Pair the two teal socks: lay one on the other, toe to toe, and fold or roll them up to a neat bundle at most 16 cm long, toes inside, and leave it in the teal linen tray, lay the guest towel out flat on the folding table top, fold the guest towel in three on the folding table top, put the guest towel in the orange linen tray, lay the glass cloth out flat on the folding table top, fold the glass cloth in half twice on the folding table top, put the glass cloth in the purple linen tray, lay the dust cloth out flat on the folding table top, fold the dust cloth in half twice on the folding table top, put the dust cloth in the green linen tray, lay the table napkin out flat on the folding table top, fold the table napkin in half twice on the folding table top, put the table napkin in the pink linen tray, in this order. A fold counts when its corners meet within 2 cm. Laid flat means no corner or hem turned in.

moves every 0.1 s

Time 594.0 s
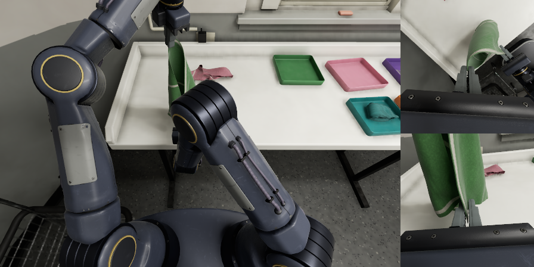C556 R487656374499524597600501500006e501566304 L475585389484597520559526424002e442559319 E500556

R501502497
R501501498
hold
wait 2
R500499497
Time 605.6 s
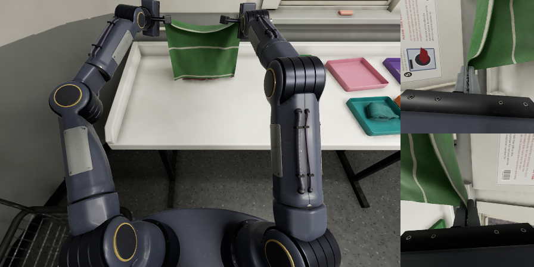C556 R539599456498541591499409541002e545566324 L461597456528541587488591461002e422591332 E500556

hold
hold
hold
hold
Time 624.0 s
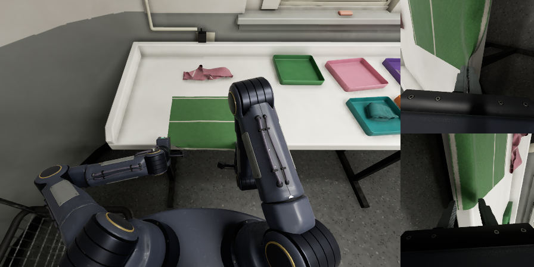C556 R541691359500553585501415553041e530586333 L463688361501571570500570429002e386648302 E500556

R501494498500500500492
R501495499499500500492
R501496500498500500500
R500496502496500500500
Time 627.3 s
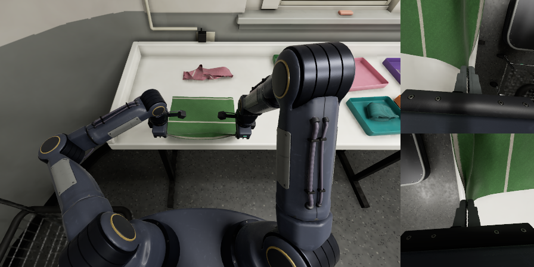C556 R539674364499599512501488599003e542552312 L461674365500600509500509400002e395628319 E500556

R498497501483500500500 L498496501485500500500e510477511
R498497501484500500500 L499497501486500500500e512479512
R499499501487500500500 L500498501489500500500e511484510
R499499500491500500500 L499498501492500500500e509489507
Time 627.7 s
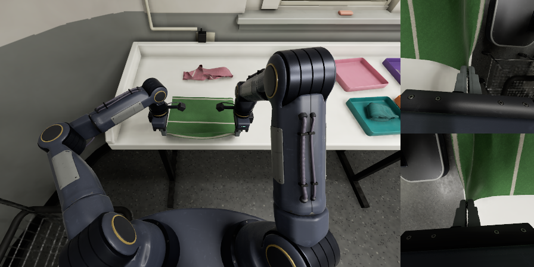C556 R538673365500600490501510600003e541558317 L460674366500599490500490401002e399620323 E500556

Le505495504
hold
hold
hold
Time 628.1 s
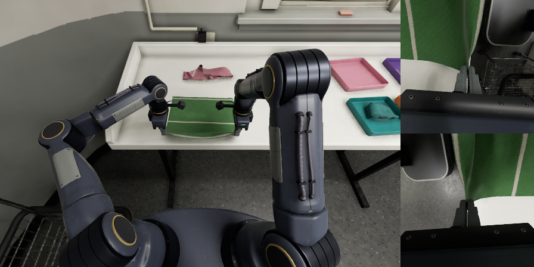C556 R538673365500599487501513599003e541559318 L460674366500599486499486401002e400619324 E500556

R501499500499500500500 B505500500
B515498500
B528497500
B541495500
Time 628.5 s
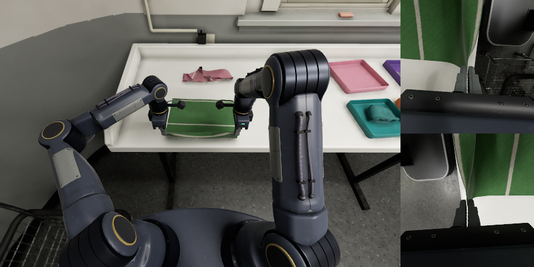C556 R538673367500599486501514599003e541559320 L460673367500599487499487401002e400619325 E500556

B550495500
B556494500
R500499498 B560494499
B562493499
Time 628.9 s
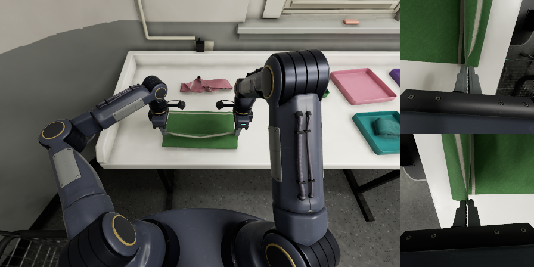C556 R538673366500599486501514599003e541559320 L460673367500599486499486401002e400619325 E500556

B558493500
B555494500
B546495500
R500499498 B535496500
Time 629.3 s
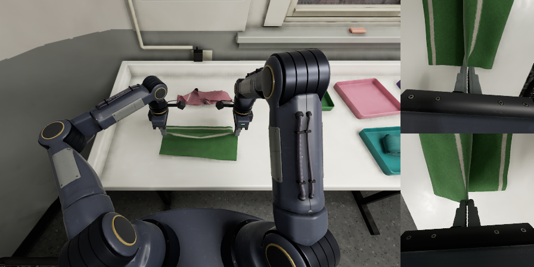C556 R538674365500599486501514599003e541559320 L460674366500599486500486401002e400619325 E500556

B523497500
hold
hold
hold
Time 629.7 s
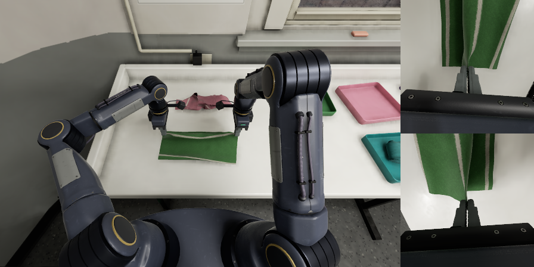C556 R538673365500599486501514599003e541559318 L460673366500599486499486401002e399619323 E500556

hold
hold
L501500500
hold
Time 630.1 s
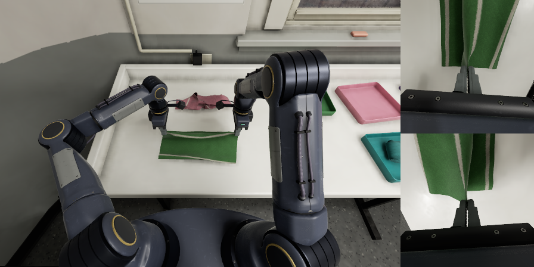C556 R538673366500599486501514599003e541559319 L460674366500599486499486401002e400619324 E500556

hold
R500495496498500500500 L499493497498500500500
R499491492496500500500 L499486494496500500500e501486501
R498488488494500500500 L498480491493500500500e502477502
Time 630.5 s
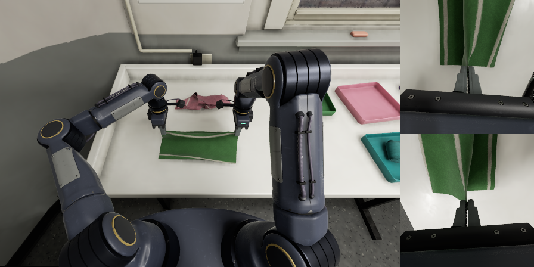C556 R538672364500599483501517599003e541558318 L460671365500599484499484401002e400616324 E500556

R498487484492500500500 L498478489492500500500e503474502
R498486483491500500500 L497477487491500500500e503474501
R498486482491500500500 L497477485491500500500e503474499
R498487481491500500500 L497479484491500500500e503476499
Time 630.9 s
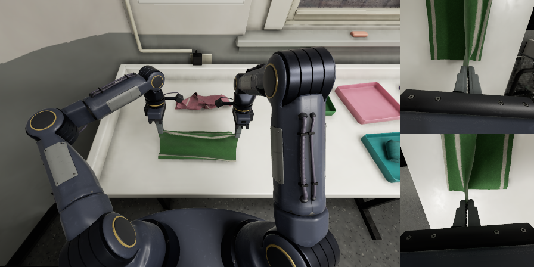C556 R537666358500596472501528596003e541557316 L458662361500596472499472404002e400605324 E500556

R498486480490499500500 L497480483490499500500e503477498
R498486481490499500500 L498482483490499500500e504477498
R498486480490500500500 L498482482490500500500e504479498
R498484479490500500500 L498482480490500500500e504479497
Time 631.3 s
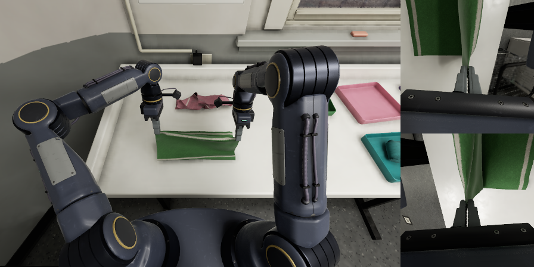C556 R536661350500591459500541591003e541555315 L457655354500591459500459409002e401596322 E500556

R498484477489500500500 L497482477489500500500e504480496
R499487478489500500500 L498486477489500500500e504482496
R500490479489500500500 L498490477489500500500e504485497
R500494480490500500500 L499497478490500501500e504488498
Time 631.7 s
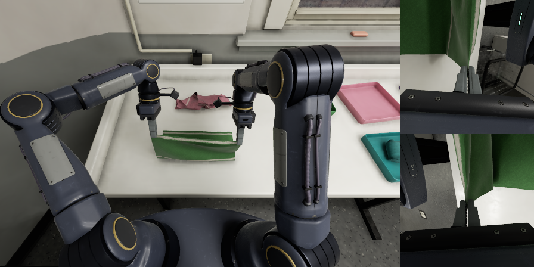C556 R535655342500584446500554584003e541554314 L456649345501584446500446416002e402587320 E500556

R500499481491500500500 L500503478491500501500e504491499
R500502482491500500500 L501510479491500500500e504495501
R500503484492500500500 L501515480492500500500
R500504487493500500500 L501517484494500500500
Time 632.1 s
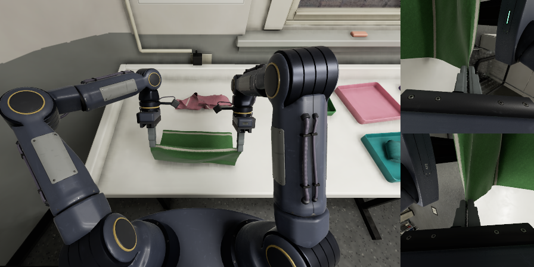C556 R535656335501577436500564577003e541556316 L456653337500577436500436423002e404585320 E500556

R500504491496500501500 L500513489496500500500
R501502494498500501500 L500507494
R501500497499500500500
L500499499500500500500
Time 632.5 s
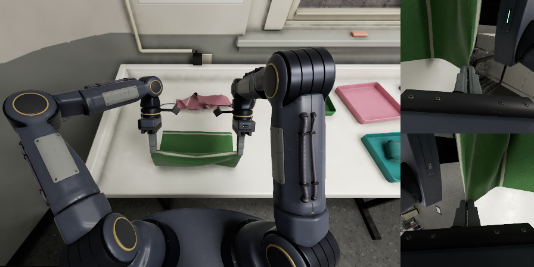C556 R535657332500574433500567574003e541557317 L456657334500574433500433426002e403588321 E500556

hold
hold
hold
hold
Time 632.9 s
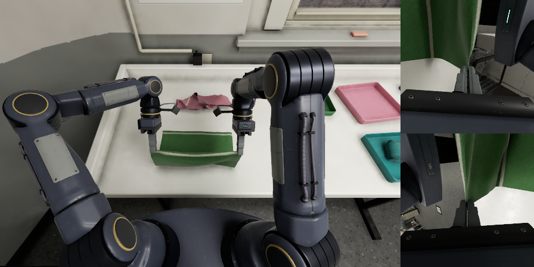C556 R535657333500574433500567574003e541557317 L456656334500574433500433426002e403588321 E500556

hold
L501500499
R500500502 L501500502
R500500507501500500500 L501500509501500500500
R500500514502500500500 L501501516502500500500
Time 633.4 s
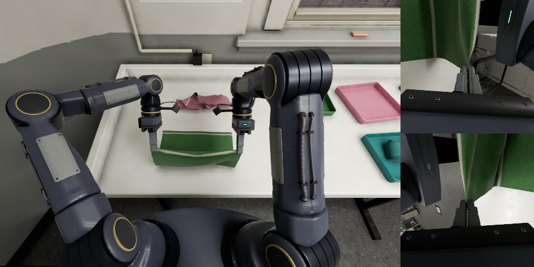C556 R535657335500575434500566575003e541558318 L456657337500575434500434425002e404588322 E500556

R500501519503501500500 L502503521503501500500
R499504521503501500500 L502506522503501500500
R499508520503500500500 L502509521503500500500
R500513519503500500500 L501514520503500500500
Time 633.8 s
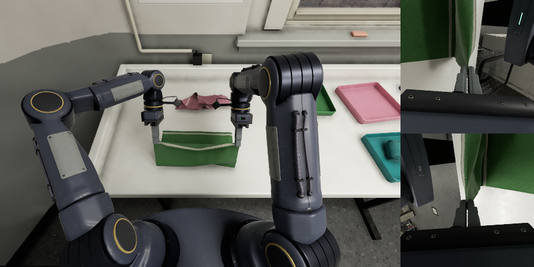C556 R535659344500577437501563577003e540562321 L457660346500577437500437423002e408591325 E500556

R501517518503500500500 L501517518503500500500
R501520518503500500500 L501520518503500500500
R500522518503500500500e495522514 L501521518503500500500e509519510
R500523518503500500500e495523514 L501522518503500500500
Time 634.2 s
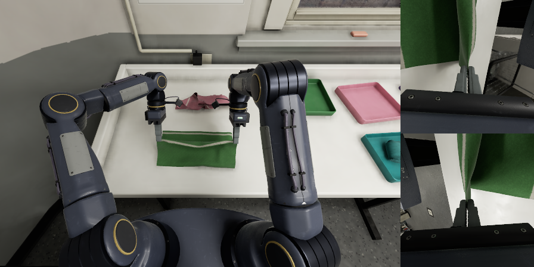C556 R535668351500580440501560580003e539570326 L457669354500580439499439420002e411597329 E500556

R500521518503500500500e497523513 L501521518503500500500
R499520519503500501500e499523512 L501519518503500500500
R500518519503500501500 L501517518504500500500
R500517519504500500500 L501517518504500500500
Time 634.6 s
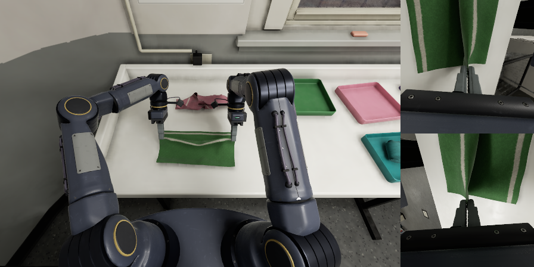C556 R534676359500582442500558582003e538579331 L457676361500582442499442418002e416603332 E500556

R500517519504500500500 L501517519504500500500
R501517520504500500500 L500517520504500501500
R501516520504500500500 L500516521504500501500
R501513518504500500500 L500513518504500500500
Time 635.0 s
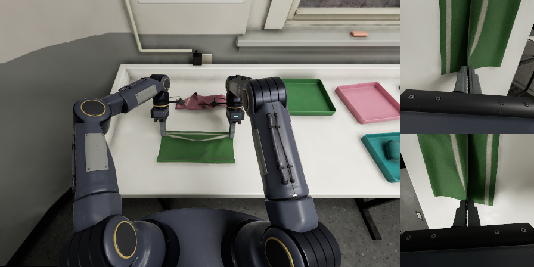C556 R534684368500585447500553585003e538587335 L457684371500585447500447415002e422609335 E500556

R500509514504500500500 L501509514504500500500
R500505508 L500505508503500500500
hold
R500500499501500500500
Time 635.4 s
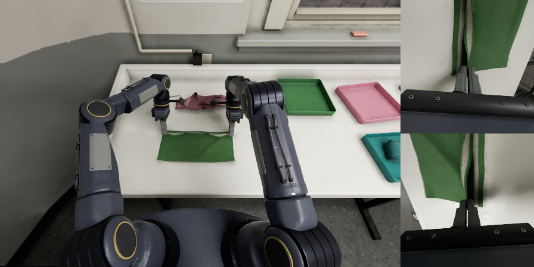C556 R534686372500586449500551586003e539591336 L457686374500586450500450414002e424611336 E500556

hold
L501499499
R501499499500500500514 L501499499500500500515
R501498498502500500512 L501498497502500500512
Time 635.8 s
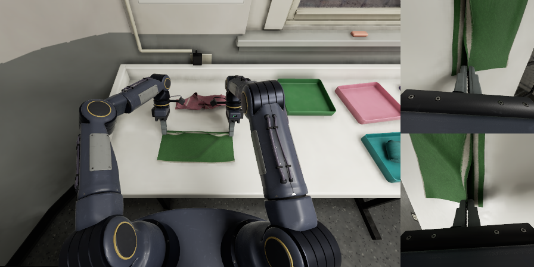C556 R534686372500587450500550587003e538591336 L457686374500586450500450414002e424611336 E500556

R501496495504500500521 L500497495504500500521
R500496495507500500500 L499496495507499500500
R500497497510500500516 L500498497509499500519
R500498499511500500500 L500498499511500500500
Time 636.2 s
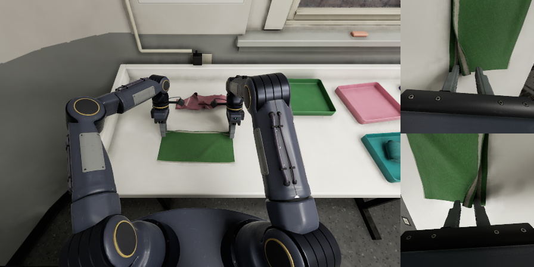C556 R534685370500592460500540592030e538583333 L457685373500591459500459409030e419606334 E500556

R501499500511500500512 L500499500511500500506e485491493
R500500500510500500500 L500499500511500500500
R500500500510500500507 L501500500510500500507
R500500501511500500500 L501500501510500500500
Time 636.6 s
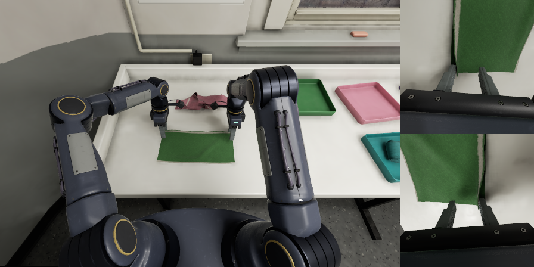C556 R534685371500597474500526597043e538575329 L457685373500596473500473404043e413601330 E500556

R501500502511500499506 L500500502511500499506
R501500503511500499500e495490493 L500500503511500500500
R500501504511500500503e495492494 L501500504511500500503
R500501504509500500500 L501501504508500500500
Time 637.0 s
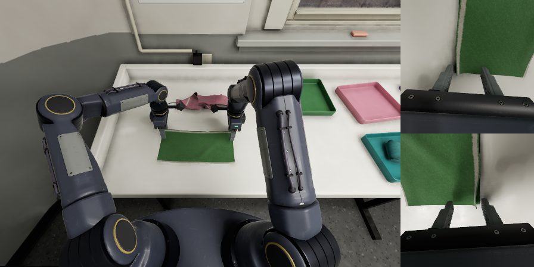C556 R535685373500599487500513599052e537570326 L457685375500599487500487401052e409597328 E500556

R500500504506500500500 L500500504506500500500
R500500502503500500500 L500500502
R501500500 L500499500502500500500
hold
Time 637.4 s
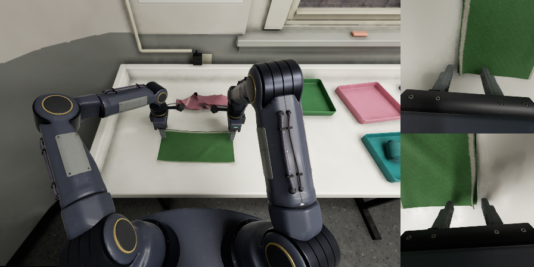C556 R534686374500600493501507600052e536569325 L457686376500600493500493400052e408596327 E500556

L501499499
hold
hold
R496489496503503500503 L500491499501500500503
R491479493505506500500 L500482499502501500500
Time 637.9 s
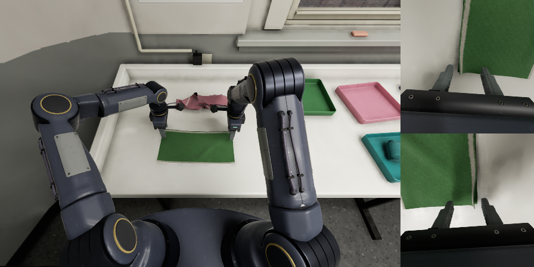C556 R534685373500600494502506600052e536567324 L457685376500600493500493400052e408595326 E500556

R484476489505510500500 L500480499503504500500
R481483485504514500496 L500486500503508499494
R476489483502517500500 L500491500502514499500
R475493481501518500500 L500494500501517500500e497503499
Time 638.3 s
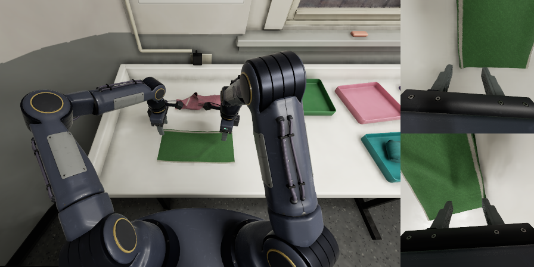C556 R525677367500600500524500597054e530559316 L457678377500600497485497401048e407591325 E500556

R473496480500518500500 L500495500501518500500
R472497479500518500500 L500497500501518500500
R470497478500518500500 L500497500501519500500
R469497478500518500497e471498483 L500498499501518500497
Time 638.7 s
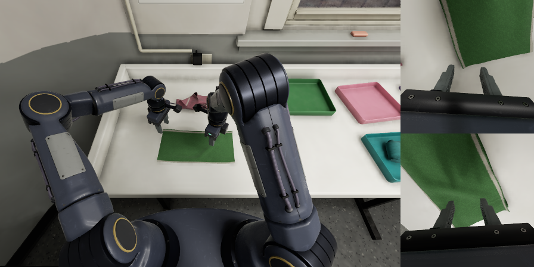C556 R513676359500600501548499588045e521557310 L457677377500600498460498409045e406592324 E500556

R469498479499518500500e470500482 L500498499501518500500
R469499481499518500500 L500498500501518499500
R469499484500519500500 L500498500500519499500
R469500486500519500500 L500498500501519500500
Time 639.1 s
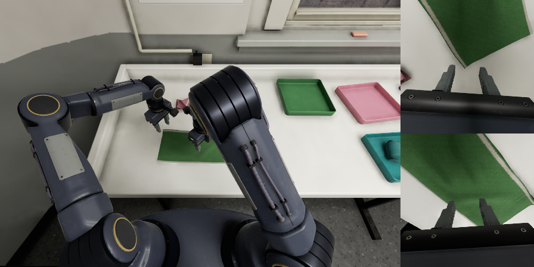C556 R499675352500600500570500571045e509557302 L457677377500600499437499423045e405593324 E500556

R470500489500518500500 L501499499501518500500e497506500
R471500491500517500503 L501500499501518500503
R471500492501516500500 L501501499500518499500
R471501493501516499500 L501500499500518499500
